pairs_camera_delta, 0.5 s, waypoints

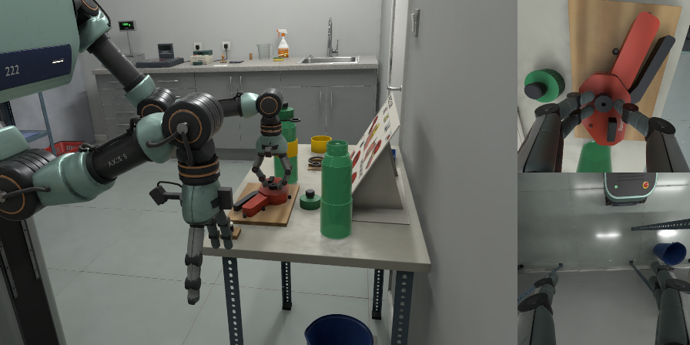R -79 146 676, 5 93 35, 20 -36 91, 126, tips 0 -75 146, 12 74 147, -12 74 147. L 42 29 1239, 4 93 36, -98 -3 21, 27, tips 0 23 146, 12 -21 146, -12 -21 147. Base. Camera 536, -5 -93 -36

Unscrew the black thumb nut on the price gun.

L: position x=-1 y=+1 z=+0 grip=-23 thumb thumb_x=+0 thumb_y=-21 thumb_z=-8 index index_x=+0 index_y=+15 index_z=-5 middle middle_x=+0 middle_y=+17 middle_z=-5
